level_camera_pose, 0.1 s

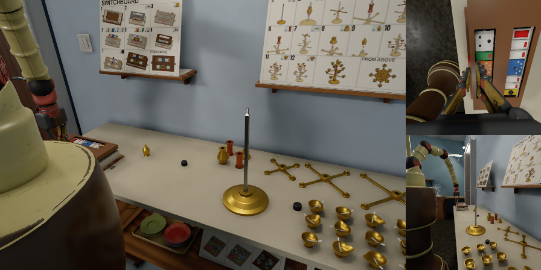R -591 514 937, 0 100 0, 45 0 89, 11. Base. Camera 593, -2 45 89, 100 5 0
R352628484500600500545500589011 B500500500

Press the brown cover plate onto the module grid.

R352629484500600500545500589025
